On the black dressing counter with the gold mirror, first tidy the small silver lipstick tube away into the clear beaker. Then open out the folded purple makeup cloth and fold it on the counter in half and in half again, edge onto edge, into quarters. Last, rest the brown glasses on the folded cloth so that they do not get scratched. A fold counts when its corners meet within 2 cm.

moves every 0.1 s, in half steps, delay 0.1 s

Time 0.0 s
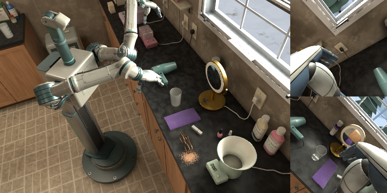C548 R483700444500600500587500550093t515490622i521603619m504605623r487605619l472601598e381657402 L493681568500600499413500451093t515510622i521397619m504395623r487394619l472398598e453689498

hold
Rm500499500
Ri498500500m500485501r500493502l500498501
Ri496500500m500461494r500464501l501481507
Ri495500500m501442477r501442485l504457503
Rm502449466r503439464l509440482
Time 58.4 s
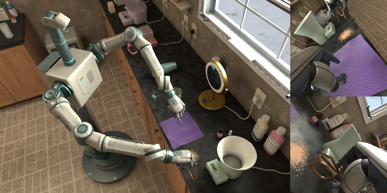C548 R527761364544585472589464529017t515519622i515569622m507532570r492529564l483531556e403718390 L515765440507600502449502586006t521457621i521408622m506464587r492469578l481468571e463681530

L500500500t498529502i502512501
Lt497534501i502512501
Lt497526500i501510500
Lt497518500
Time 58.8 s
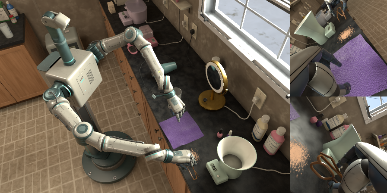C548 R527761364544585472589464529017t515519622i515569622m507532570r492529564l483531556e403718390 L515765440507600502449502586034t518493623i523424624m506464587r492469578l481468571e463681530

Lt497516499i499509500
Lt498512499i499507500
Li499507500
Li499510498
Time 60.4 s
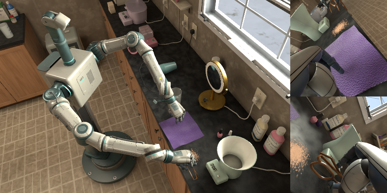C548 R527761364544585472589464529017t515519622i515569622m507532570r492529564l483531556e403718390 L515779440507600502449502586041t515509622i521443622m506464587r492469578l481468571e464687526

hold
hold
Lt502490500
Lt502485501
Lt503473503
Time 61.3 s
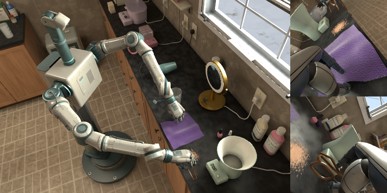C548 R527761364544585472589464529017t515519622i515569622m507532570r492529564l483531556e403718390 L515778440506600502449501586000t519467623i521442622m506464587r492469578l481468571e464687526

Lt503465482
Lt506467480
Lt505482488
Lt505487492
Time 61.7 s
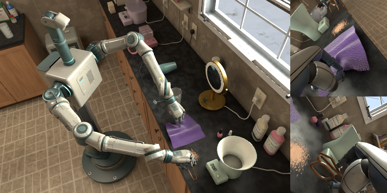C548 R527761364544585472589464529017t515519622i515569622m507532570r492529564l483531556e403718390 L515778440507600501449502586000t520450617i522435623m506463587r492469578l481468571e464687526

Lt504489493
hold
L500504502t504489494
L497502508
L494498515
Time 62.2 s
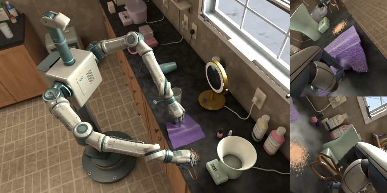C548 R527761364544585472589464529017t515519622i515569622m507532570r492529564l483531556e403718390 L515778441507600501449502586000t520450617i522435623m506463587r492469578l481468571e464686527

L491498523
L488498527
L488498527
L488500527e497486520
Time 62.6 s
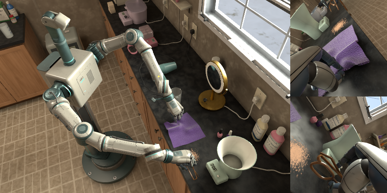C548 R527761364544585472589464529017t515519622i515569622m507532570r492529564l483531556e403718390 L512778447507600502449502586000t520450617i522435623m506463587r492469578l481468571e463682529

L488500527
L490498525
L494498515
L497500506
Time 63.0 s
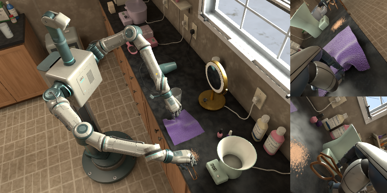C548 R527761364544585472589464529017t515519622i515569622m507532570r492529564l483531556e403718390 L511777451507600502449502586000t520450617i522435623m506463587r492469578l481468571e462679533

hold
hold
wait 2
Lt500519505
Lt499528505
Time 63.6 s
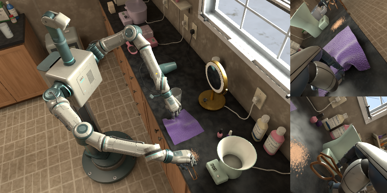C548 R527761364544585472589464529017t515519622i515569622m507532570r492529564l483531556e403718390 L511778451507600502449502586000t520452618i522436623m506464587r492469578l481468571e462679533

Lt498533506
Lt497529502
Lt498520501
Lt498516500
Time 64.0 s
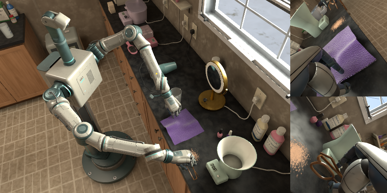C548 R527761364544585472589464529017t515519622i515569622m507532570r492529564l483531556e403718390 L511778451507600502449502586022t518489623i521442622m506464587r492469578l481468571e462679533

Lt498515500
Lt498514499
Lt498512498
hold
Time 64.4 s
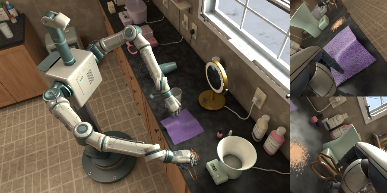C548 R527761364544585472589464529017t515519622i515569622m507532570r492529564l483531556e403718390 L511778451507600502449502586037t516505623i521442622m506464587r492469578l481468571e462679533

hold
L500484500
L502466498
L508460489505498497500
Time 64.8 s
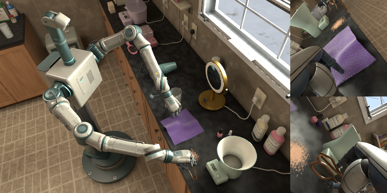C548 R527761364544585472589464529017t515519622i515569622m507532570r492529564l483531556e403718390 L511775451507600502449502586042t515510622i521442622m506464587r492469578l481468571e462678534

L511460481507498495500
L516462474509498495500
L518464474509498495500
L510478483
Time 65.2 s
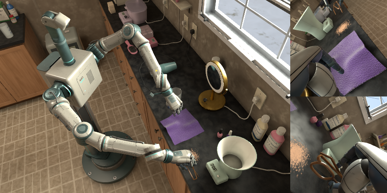C548 R527761364544585472589464529017t515519622i515569622m507532570r492529564l483531556e403718390 L514767447510599507448499586042t515510622i521442622m506464587r492469578l481468571e460676530

L503492496502500498500
L500500500500500498500
L500500500
hold
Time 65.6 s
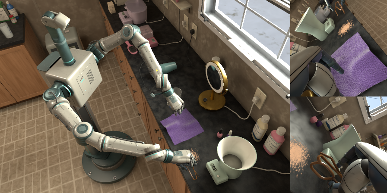C548 R527761364544585472589464529017t515519622i515569622m507532570r492529564l483531556e403718390 L514765446512599509448499585042t515510622i521442622m506464587r492469578l481468571e460675529

L500504500
L506528499502498500500
L513550496502494502500
L513554496502494502500e510530475
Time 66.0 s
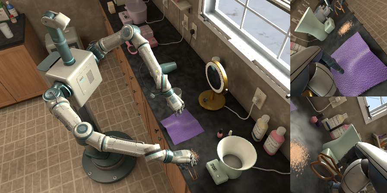C548 R527761364544585472589464529017t515519622i515569622m507532570r492529564l483531556e403718390 L515769445511599510447498585042t515510622i521442622m506464587r492469578l481468571e460678526

L508544497e507522481
L502532498e504514484
L500524500e502510488
Le501506494
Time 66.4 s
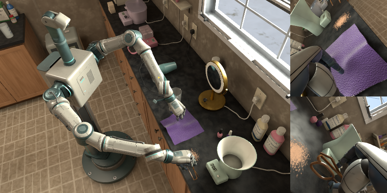C548 R527761364544585472589464529017t515519622i515569622m507532570r492529564l483531556e403718390 L517778445510599510445497584042t515510622i521442622m506464587r492469578l481468571e462682523

L500504500
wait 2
L500504502
L500506500
L500506500502500500500
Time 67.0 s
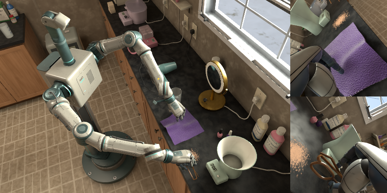C548 R527761364544585472589464529017t515519622i515569622m507532570r492529564l483531556e403718390 L517779445510599510445497584042t515510622i521443622m506464587r492469578l481468571e462682523

hold
L500506502
hold
Lt502492500
Lt502486501
Lt502485502
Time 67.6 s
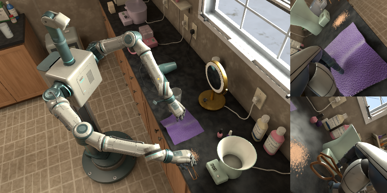C548 R527761364544585472589464529017t515519622i515569622m507532570r492529564l483531556e403718390 L517779444510599510445497584035t516503622i521443622m506464587r492469578l481468571e462682522

Lt502486502
Lt502485500
Lt502486498
Lt501491498
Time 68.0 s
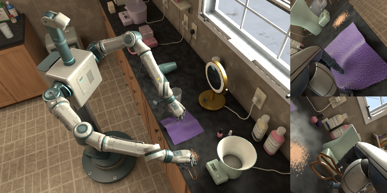C548 R527761364544585472589464529017t515519622i515569622m507532570r492529564l483531556e403718390 L517779445510599510445497584019t518487624i521443622m506464587r492469578l481468571e462682522

hold
hold
hold
hold
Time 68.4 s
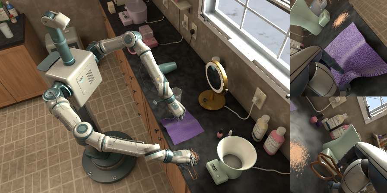C548 R527761364544585472589464529017t515519622i515569622m507532570r492529564l483531556e403718390 L517779445510599510445497584013t519481622i521443622m506464587r492469578l481468571e462682522

Lt501491500
Lt502478499
Lt504470492
Lt504469490
Lt504471488
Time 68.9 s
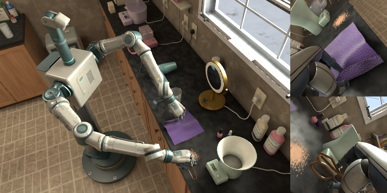C548 R527761364544585472589464529017t515519622i515569622m507532570r492529564l483531556e403718390 L516778445510599510445497584000t522459619i521440622m506464587r492469578l481468571e462682522

hold
hold
hold
hold
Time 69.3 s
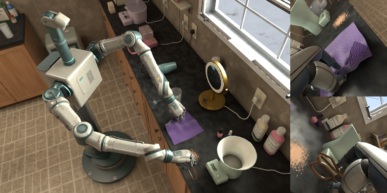C548 R527761364544585472589464529017t515519622i515569622m507532570r492529564l483531556e403718390 L517778445511599510445497584000t523453618i521438623m506464587r492469578l481468571e462682522

hold
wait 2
L505490491496500497500
L511476481491500495500
L516474470492500497500
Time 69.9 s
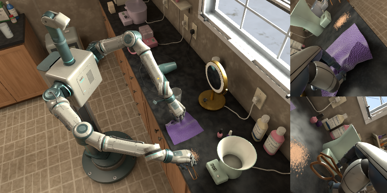C548 R527761364544585472589464529017t515519622i515569622m507532570r492529564l483531556e403718390 L518775442513599506445502584000t524451617i521436623m506464587r492469578l481468571e461681522

L519480464496500499500
L524488461
L524492457
L525496455500500498500
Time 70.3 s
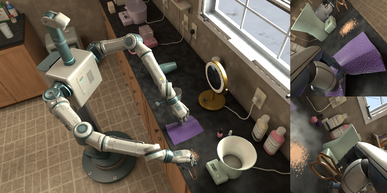C548 R527761364544585472589464529017t515519622i515569622m507532570r492529564l483531556e403718390 L522773434512599505445502584000t524451617i521436623m506464587r492469578l481468571e463688519

L524498457
L522500457
L522500461
L514502476
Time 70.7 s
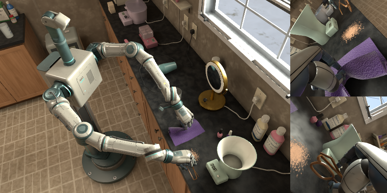C548 R527761364544585472589464529017t515519622i515569622m507532570r492529564l483531556e403718390 L527773425513599506445502584000t524451617i521436623m506464587r492469578l481468571e462697511

hold
hold
hold
hold
